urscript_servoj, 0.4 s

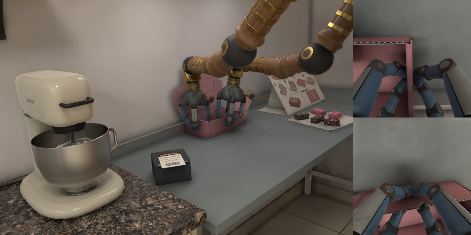R joints -49 32 67 77 -16 -91 -60, 697 -110 901, 6 21 -98, 70 69 18, 2, tips 0 -9 177, 9 0 178, -1 12 177, -13 0 178. L joints -7 41 -24 46 15 -84 -21, 777 25 904, 1 0 -100, -70 72 -1, 18, tips 0 18 171, 20 -2 171, 2 -19 171, -7 5 174. Torso joints 605. Base. Camera -216 995 1351, 73 -63 -27, -67 -74 -8
servoj([-0.8490, 0.5518, 1.1657, 1.3497, -0.2870, -1.5806, -1.0428]) # right
rq_move(252) # right
set_thumb([0.000, -0.009, 0.177]) # right
set_index([0.009, 0.000, 0.178]) # right
set_middle([-0.001, 0.012, 0.177]) # right
set_ring([-0.013, 0.000, 0.178]) # right
servoj([-0.1264, 0.7080, -0.4213, 0.8106, 0.2647, -1.4637, -0.3724]) # left
rq_move(232) # left
set_thumb([0.000, 0.018, 0.171]) # left
set_index([0.020, -0.002, 0.171]) # left
set_middle([0.002, -0.019, 0.171]) # left
set_ring([-0.007, 0.005, 0.174]) # left
set_torso([0.605])
set_base([0.000, 0.000, 0.0000])

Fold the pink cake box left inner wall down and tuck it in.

servoj([-0.8048, 0.5805, 1.1495, 1.2944, -0.3137, -1.5885, -1.0422]) # right
rq_move(255) # right
set_thumb([0.002, 0.014, 0.161]) # right
set_index([-0.030, 0.001, 0.143]) # right
set_middle([0.008, -0.003, 0.168]) # right
set_ring([0.005, -0.012, 0.167]) # right
servoj([-0.1504, 0.7265, -0.4357, 0.7593, 0.2411, -1.4516, -0.3464]) # left
rq_move(251) # left
set_thumb([0.000, 0.014, 0.169]) # left
set_index([0.010, 0.000, 0.165]) # left
set_middle([0.000, -0.008, 0.164]) # left
set_ring([0.017, 0.000, 0.157]) # left
set_base([0.000, 0.000, -0.0001])
